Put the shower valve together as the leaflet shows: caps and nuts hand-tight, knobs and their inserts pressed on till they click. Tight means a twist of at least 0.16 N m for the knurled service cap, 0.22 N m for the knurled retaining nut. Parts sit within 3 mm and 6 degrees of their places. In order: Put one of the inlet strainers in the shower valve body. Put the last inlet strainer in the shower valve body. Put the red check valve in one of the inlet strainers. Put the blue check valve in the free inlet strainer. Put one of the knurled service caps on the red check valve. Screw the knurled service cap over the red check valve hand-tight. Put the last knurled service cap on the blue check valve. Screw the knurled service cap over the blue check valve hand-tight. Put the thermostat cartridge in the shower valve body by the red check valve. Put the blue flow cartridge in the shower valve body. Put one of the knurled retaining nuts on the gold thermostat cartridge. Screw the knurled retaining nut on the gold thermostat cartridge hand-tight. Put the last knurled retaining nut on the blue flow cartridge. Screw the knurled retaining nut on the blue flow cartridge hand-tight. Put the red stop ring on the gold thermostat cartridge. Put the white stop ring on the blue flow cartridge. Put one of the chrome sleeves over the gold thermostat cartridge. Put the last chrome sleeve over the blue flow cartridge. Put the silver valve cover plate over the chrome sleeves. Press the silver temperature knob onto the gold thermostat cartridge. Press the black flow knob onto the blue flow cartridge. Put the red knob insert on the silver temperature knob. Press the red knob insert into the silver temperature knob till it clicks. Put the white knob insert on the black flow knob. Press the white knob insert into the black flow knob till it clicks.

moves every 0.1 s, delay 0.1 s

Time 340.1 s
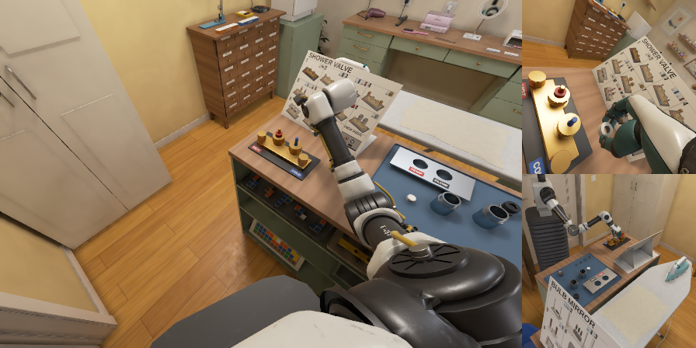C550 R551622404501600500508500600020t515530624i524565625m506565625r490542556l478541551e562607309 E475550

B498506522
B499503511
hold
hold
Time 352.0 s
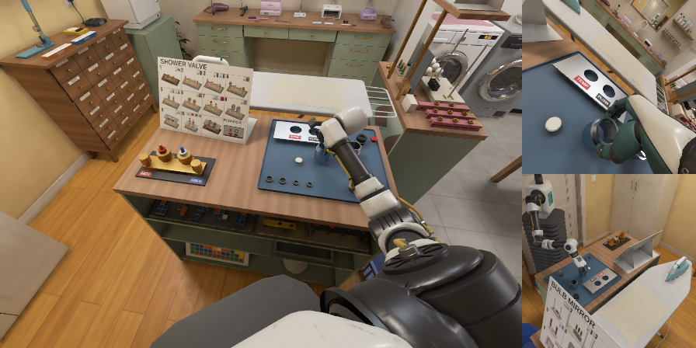C550 R562635400500600500507500600046t515515625i524575625m506577626r490541557l478541552e577607300 E475550

R499446499
R499453499r500501499
R499464499
R499478499
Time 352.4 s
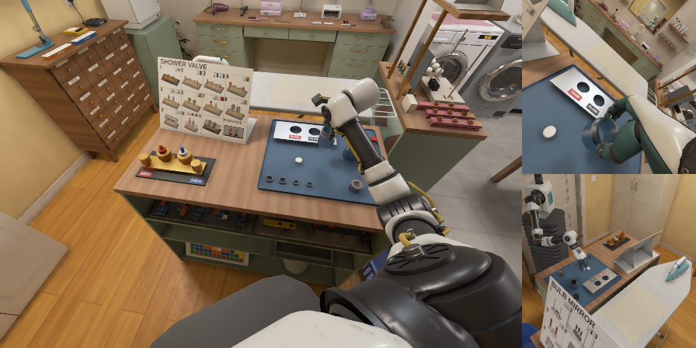C550 R562615401500600500507500600046t515515625i524575625m506577626r490542556l478542551e580601305 E475550

R499489499
hold
hold
hold
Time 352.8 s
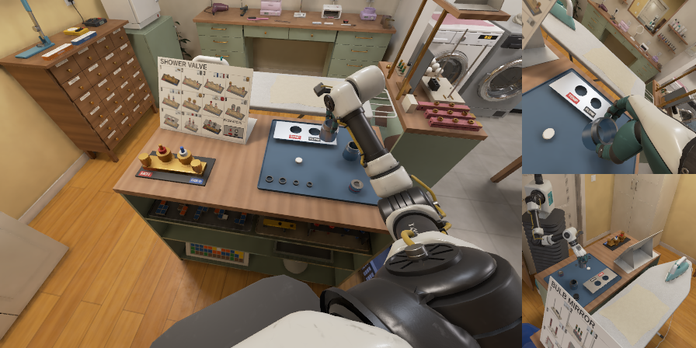C550 R562613401500600500507500600046t515515625i524575625m506577626r490542556l478542551e580600306 E475550

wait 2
B500500506
B501501516
B503501527
R498498499 B504501538
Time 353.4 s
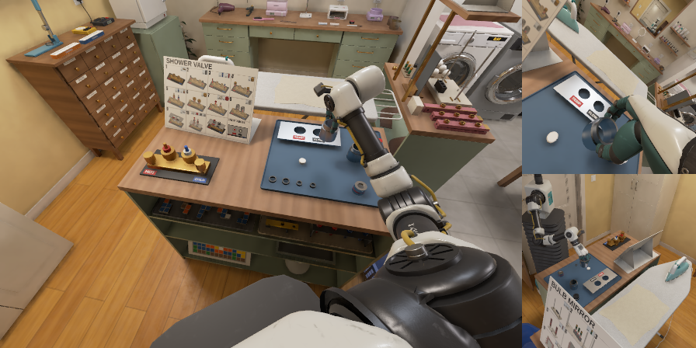C550 R561612401500600500507500600046t515515625i524575625m506577626r490542556l478542551e581600305 E475550

B504502549
B505502558
B506502565
Rt503519497m500488497r500501500 B506503571
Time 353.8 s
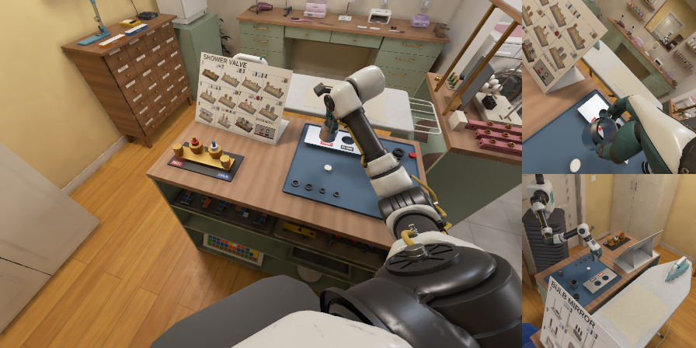C550 R561613400500600500507500600046t515515625i524575625m506577626r490542556l478542551e580600306 E475550

B507503576
B507503578
B507503580
B506503577
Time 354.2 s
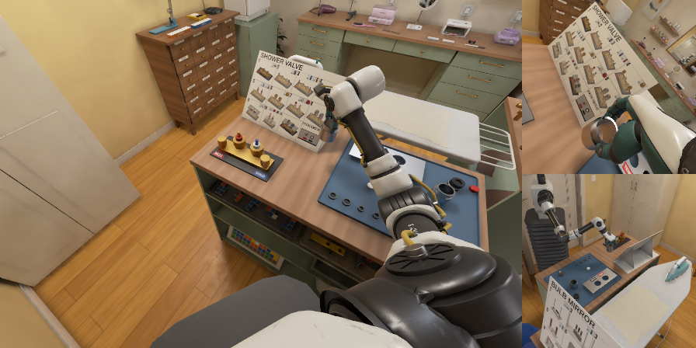C550 R561613400500600500507500600046t516515625i524575625m506576626r490543556l478542551e580600306 E475550

B506503575
B506503571
Rt500519497 B506502564
B505502556
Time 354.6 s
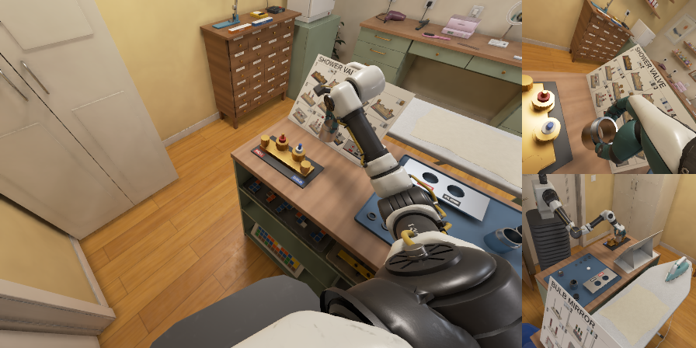C550 R562613400500600500507500600046t516515625i524575625m506576626r490543556l478542551e580600306 E475550

B504501547
B503501537
B503501526
B502501515
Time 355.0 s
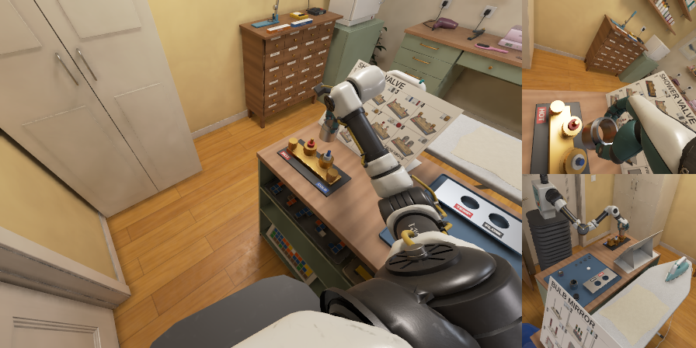C550 R562613400500600500507500600046t515515625i524575625m506577626r490543556l478542551e580600305 E475550

hold
hold
hold
R491498502500502500500 B500500500
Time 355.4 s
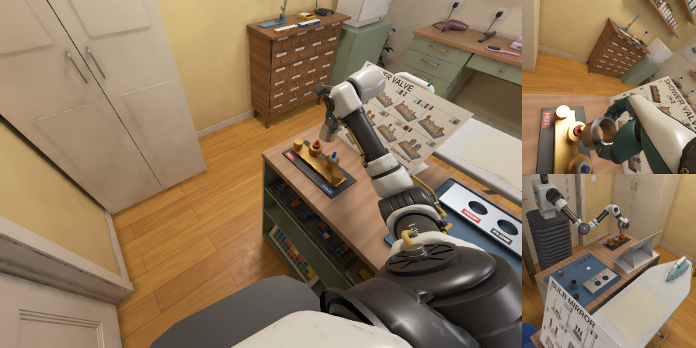C550 R562613401500600500507500600046t515515625i524575625m506577626r490543556l478542551e580600306 E475550

R483498506500503500500
R480501506500503500500
R486503504
R494504501
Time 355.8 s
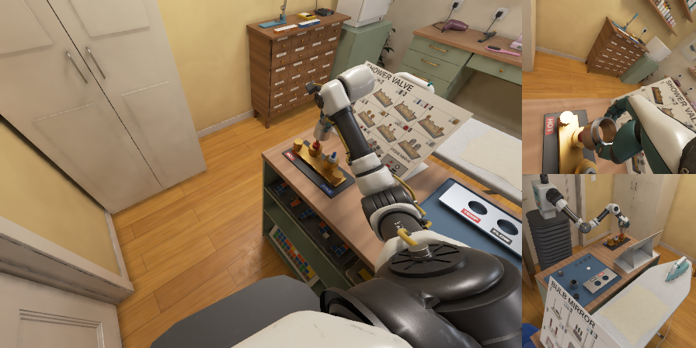C550 R556614403500600500510500599046t515515625i524575625m506577626r490543556l478542551e570603309 E475550

R499503500
hold
R499500498
hold
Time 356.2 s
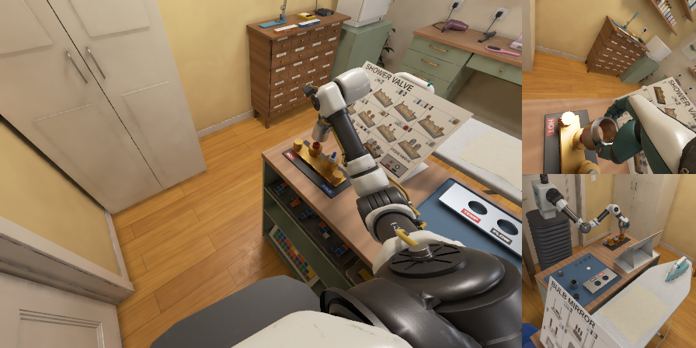C550 R556615403500600500510500599046t515515625i524575625m506577626r490543556l478542551e569604309 E475550

hold
R499498499
hold
hold
R497505499500500498500
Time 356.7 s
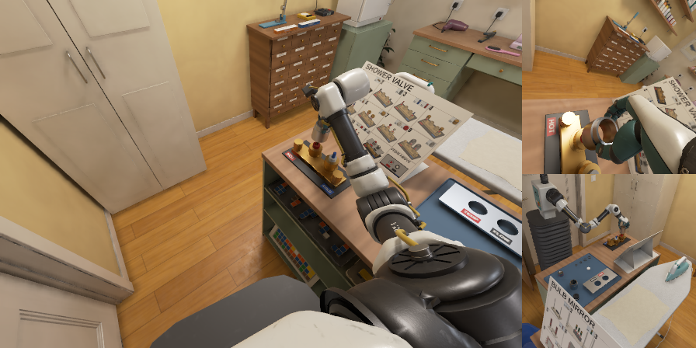C550 R556615403500600500510500599046t515515625i524575625m506577626r490543556l478542551e569604309 E475550

R494512499500500497500
R494521498
R498524498
R500522498
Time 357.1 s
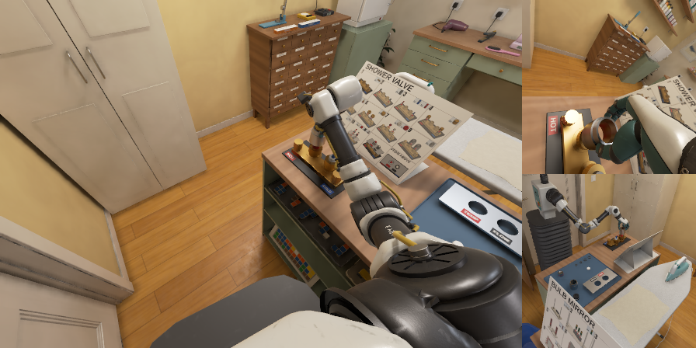C550 R554623403502600500510500599046t515515625i524575625m506577626r490543556l478542551e567607307 E475550

R501516499
R500511499
R499509498
hold
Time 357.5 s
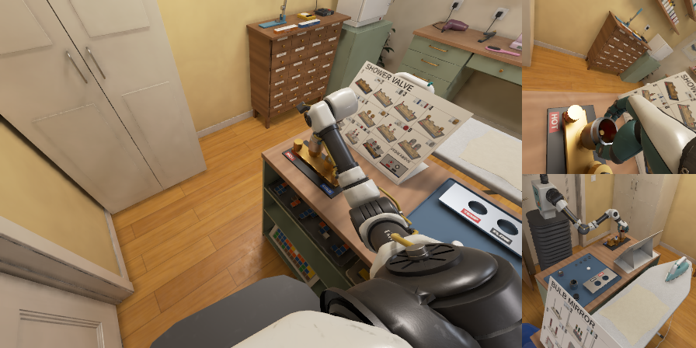C550 R554629403502600500510500599046t515515625i524575625m506577626r490543556l478542551e566609305 E475550

R499500499
hold
R499498499
hold
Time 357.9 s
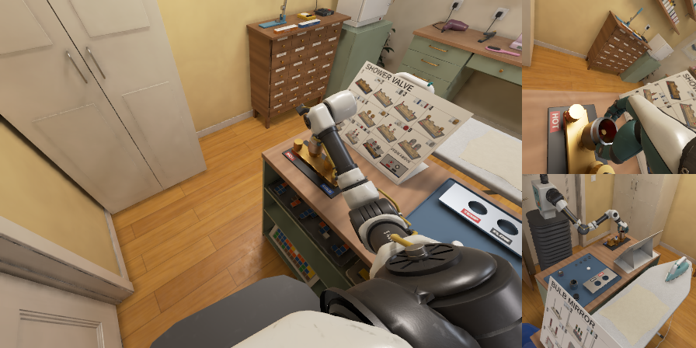C550 R554629403502600500510500599046t515515625i524575625m506577626r490543556l478542551e566609305 E475550

hold
R500506499
R500514499
R499518498t502519497i499491499m499488496
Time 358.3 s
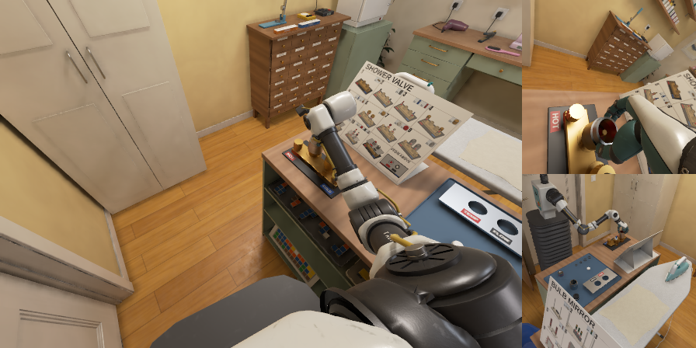C550 R554632403502600500510500599046t515515625i524575625m506577626r490543556l478542551e566610304 E475550

R499514498
R499508498
hold
hold
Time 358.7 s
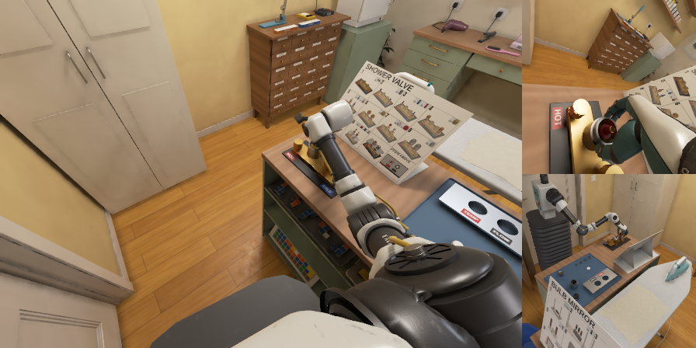C550 R554637403503600500510500599046t516515625i524575626m505576626r490543556l478542551e565612303 E475550

R500498499
hold
Rt500510499i500496499m500494498
R499498499t500501500i500500501m500500501
Rt500498500i500502500m500502500
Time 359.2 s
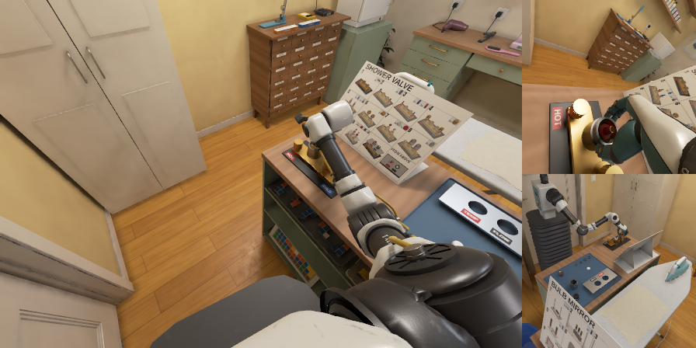C550 R555637403502600500510500599047t515514625i524576626m506577626r490543556l478542551e565611303 E475550

Rt500496500i500504500m500505500
R499494499t500491500i500511499m500511499r500499502l500499501
R499485499m500509500r500500504l501497503
R500475499500500501500t500496500i500506500m501505500r500499504l501498505
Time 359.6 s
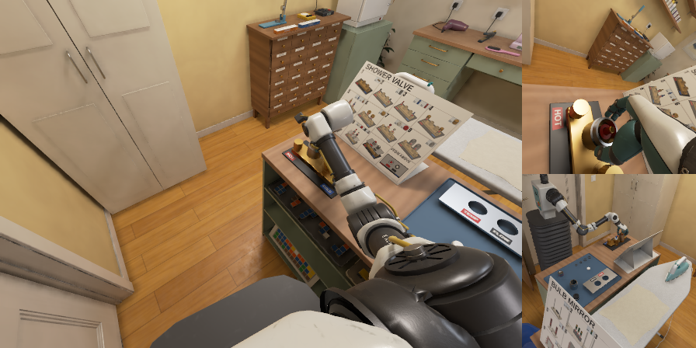C550 R554635403502600500510500599064t515507625i524585625m506586626r490542558l478541552e565611303 E475550

R500468498t500500499r500497504
R500468498500500502500t500502500r500497504l500500502
R500473499r500498504l500500503
R500482499r500500502
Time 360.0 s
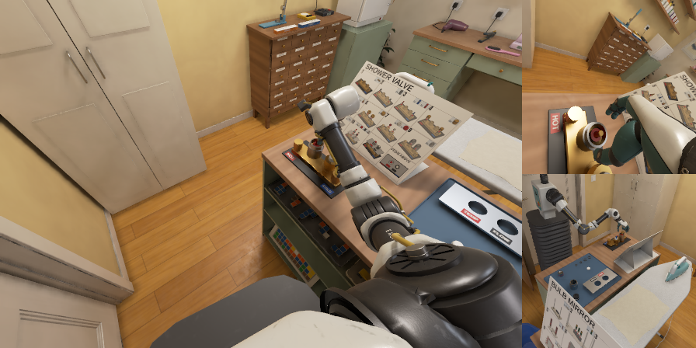C550 R554624403500600500510500599064t515507625i524587626m506587626r490539563l479539556e568607306 E475550

Rr500500502l500500503
hold
Rr500500502
Rr500501501
hold
B500500495
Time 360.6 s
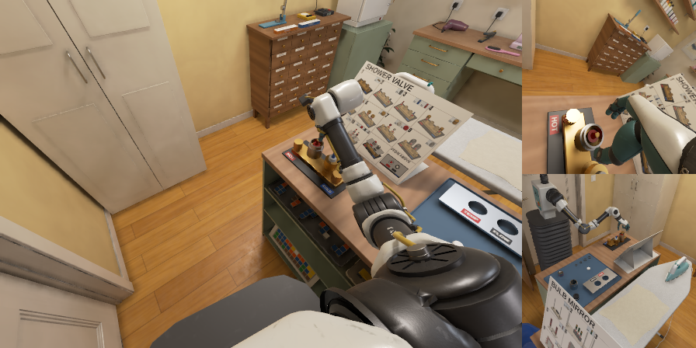C550 R554622403500600500510500599064t515508625i524587626m506587626r490540566l478539559e568607307 E475550

B500499487
B499498477
B499498467
B499497457
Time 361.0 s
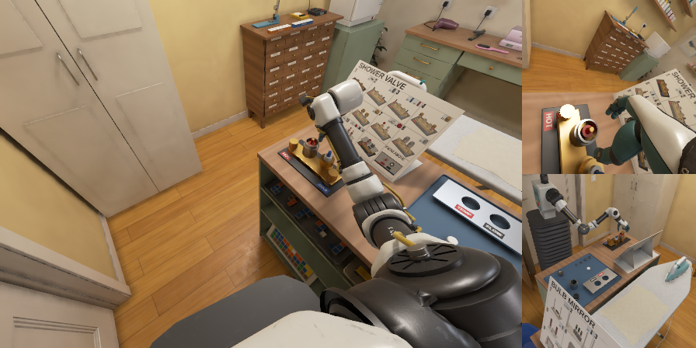C550 R555622403500600500510500599064t515508625i524587626m507587626r490540566l478539559e570607306 E475550

B499496449
B499496441
B499496436
B498495430
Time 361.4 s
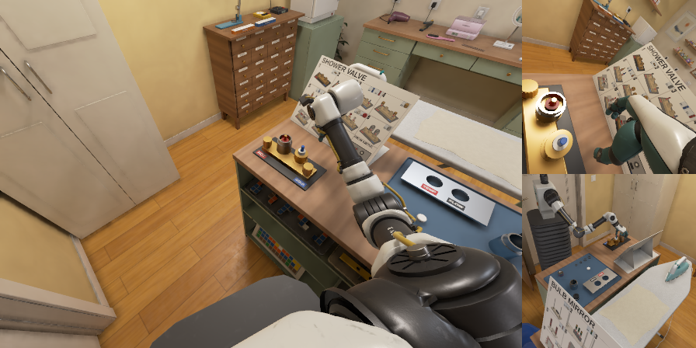C550 R555622403500600500510500599064t515508625i524587626m507587626r490540566l478539559e570607305 E475550

B498495426
B498495422
B498495420
B498495419
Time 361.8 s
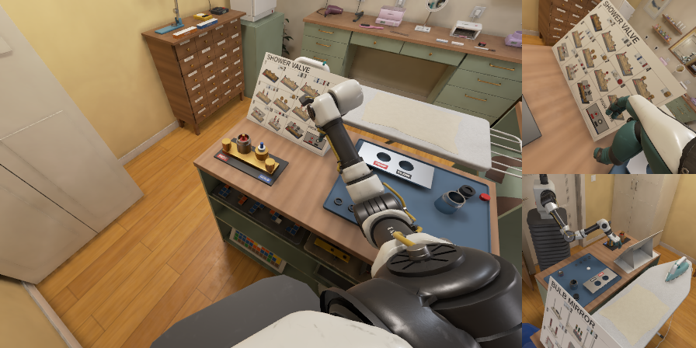C550 R554622403500600500510500599064t515508625i524587626m507587626r490540566l478539559e568607307 E475550

B498495418
B498495421
B498494423
B499495429
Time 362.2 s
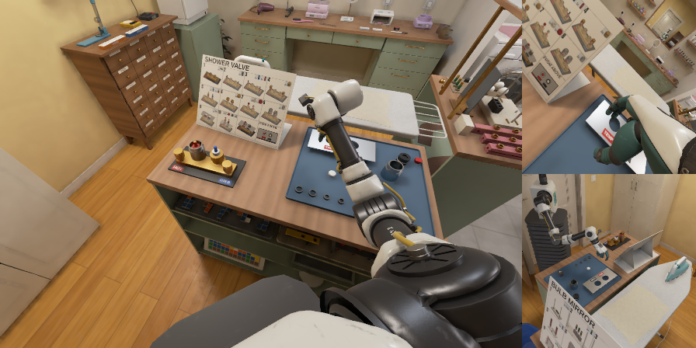C550 R554622403500600500510500599064t515508625i524587626m507587626r490540566l478539559e570607305 E475550

B499496433
B499496438
B499496445
B499497454
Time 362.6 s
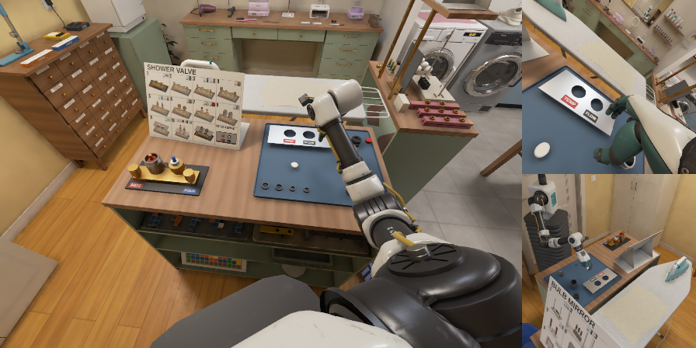C550 R554622403500600500510500599064t515508625i524587626m507587626r490540566l478539559e568607307 E475550

B499498463
B499498472
B499498482
B500499492
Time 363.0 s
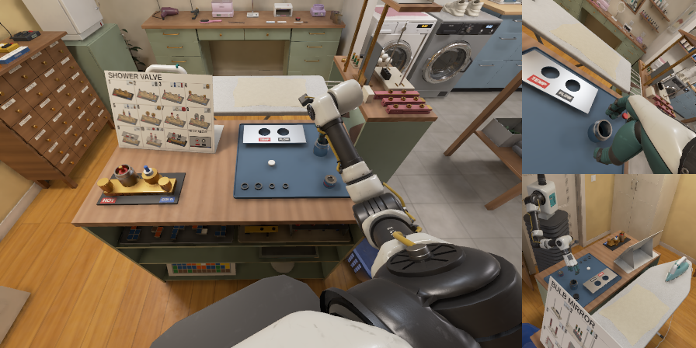C550 R554622403500600500510500599064t515508625i524587626m507587626r490540566l478539559e568607307 E475550

hold
hold
hold
hold
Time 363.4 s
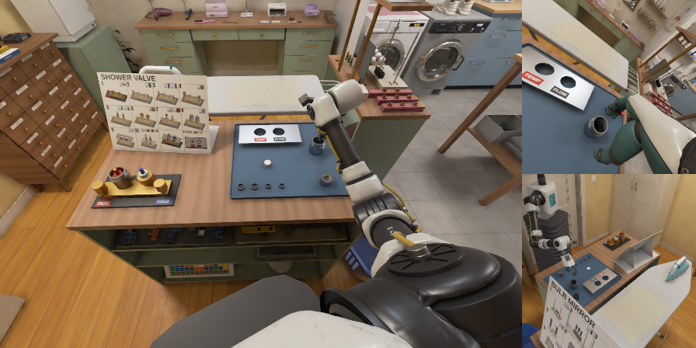C550 R554622403500600500510500599064t515508625i524587626m507587626r490540566l478539559e568607307 E475550

hold
R504498506500499500500t500498500i500502500m500502500
R509499513500498500500
R513503520501498500500
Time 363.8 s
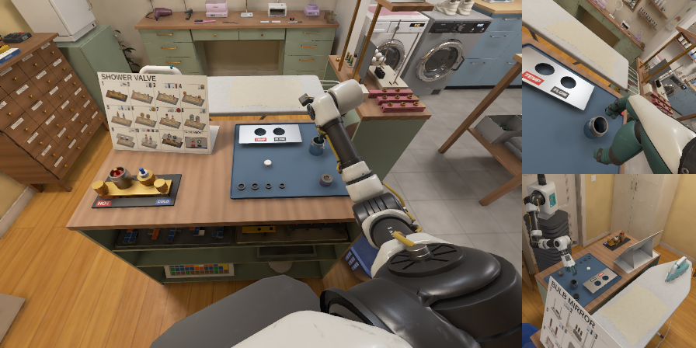C550 R555622405500600500510500600066t515507625i524587626m507588626r490540566l478539559e567605309 E475550

R513510520501498500500
R510519515501498500500
R505525507
R501523501
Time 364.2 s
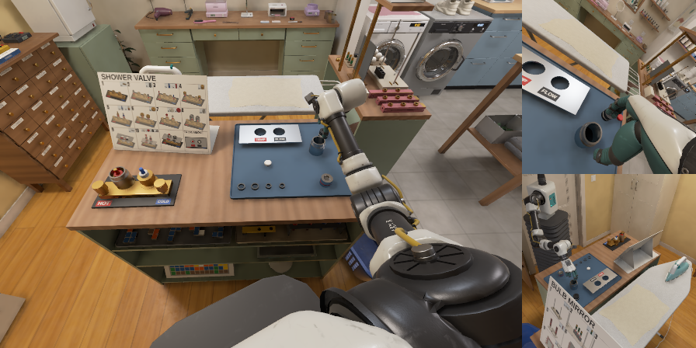C550 R560628412500600500507500600068t515506625i524588626m507589626r490540566l478539559e566604311 E475550

R500517499
R500508499
R500503499
R499499499500500500500
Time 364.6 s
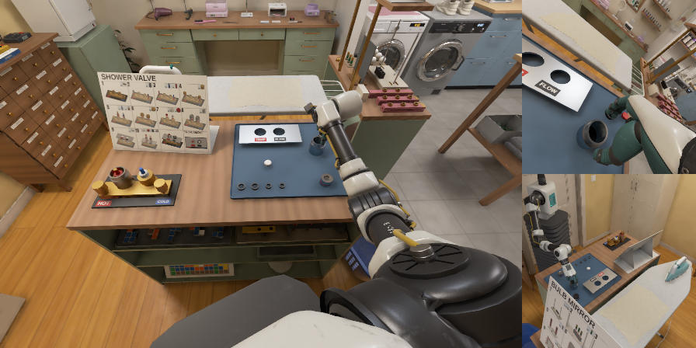C550 R560635412500600500506500600068t515506625i524588626m507589626r490540566l478539559e565605310 E475550

hold
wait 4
R500498498
hold
hold
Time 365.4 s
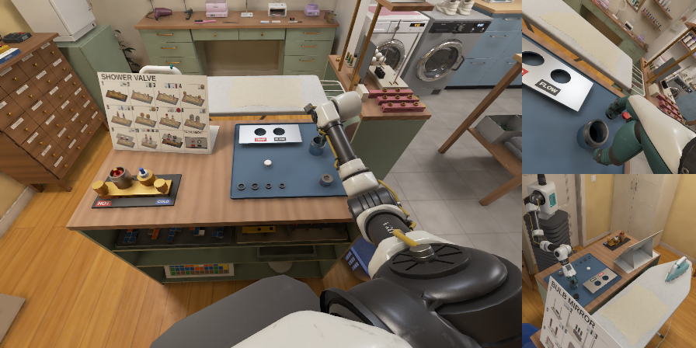C550 R560635412500600500506500600068t515506625i524588626m507589626r490540566l478539559e565605310 E475550

hold
R498507499
R497516500
R496520499
R498515499
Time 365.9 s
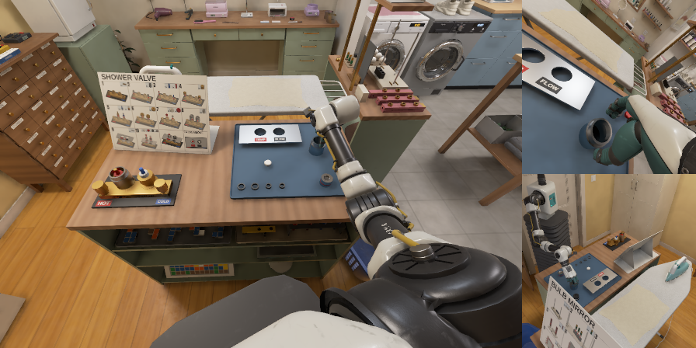C550 R559640413500600500506500600068t515506625i524588626m507589626r490540566l478539559e563607309 E475550

R500507498
R500502498
hold
Rt500503500i500496500m500495500
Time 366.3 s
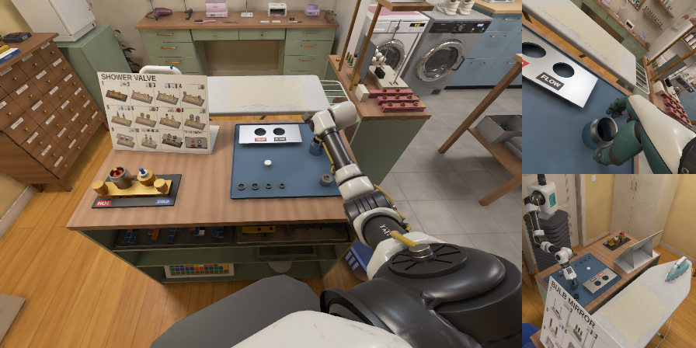C550 R560643412500600500506500600068t515506625i524588626m507589626r490540566l478539559e563607309 E475550

hold
Rt500503500m500495500
Rt500503500i500496500m500495500
Rt500503500i500496500m500495500
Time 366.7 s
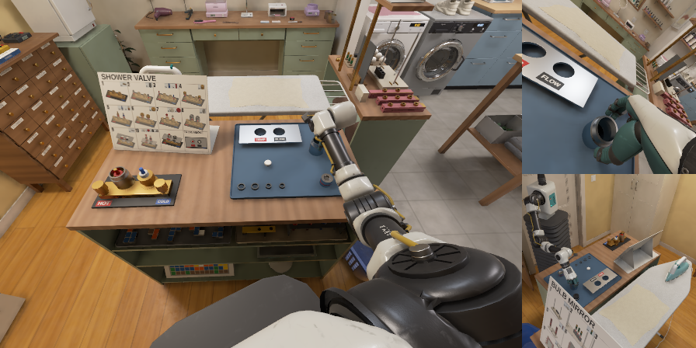C550 R560643412500600500506500600059t516509625i524584626m507583626r490540566l478539559e563607309 E475550

Rt499503500i500496500m500494500
Rt499503500i500495500m500494500
Rt500504500i500495500m500494500
Ri500495500m500494500
